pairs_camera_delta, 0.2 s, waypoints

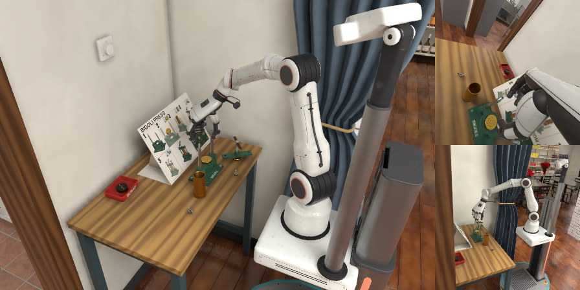R -59 -31 1515, 1 78 63, -97 17 -19, 41, tips 20 23 172, 21 110 172, 9 62 105, -14 58 92, -31 56 82. Base. Camera 1889, 0 -83 -55

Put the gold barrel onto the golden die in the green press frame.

position x=-4 y=+15 z=-26 rotation rx=+7.0 ry=+8.3 rz=+5.5 grip=+1 thumb thumb_x=+2 thumb_y=-1 thumb_z=+0 index index_x=+0 index_y=+0 index_z=+0 middle middle_x=+0 middle_y=+0 middle_z=+0 ring ring_x=+0 ring_y=-1 ring_z=+2 little little_x=+0 little_y=-1 little_z=+2 | base forward=+0 left=+0 turn_left=+0.0
